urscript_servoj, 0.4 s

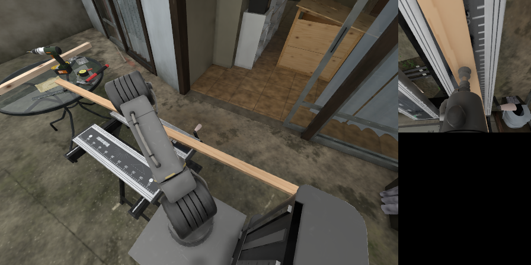R joints 26 50 -12 84 13 47 -43, 517 -309 859, 0 0 -100, 0 -100 0, 0. Torso joints 499. Head -60 52. Camera -22 86 1548, 31 -54 -78, -87 -50 0
servoj([0.4456, 0.8798, -0.2179, 1.4746, 0.2314, 0.8125, -0.7453])
rq_move(255)
set_torso([0.499])
set_head([-1.0498, 0.9011])

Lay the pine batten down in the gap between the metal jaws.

servoj([0.4409, 0.8345, -0.2249, 1.4761, 0.2206, 0.8556, -0.7390])
set_head([-1.0515, 0.9010])
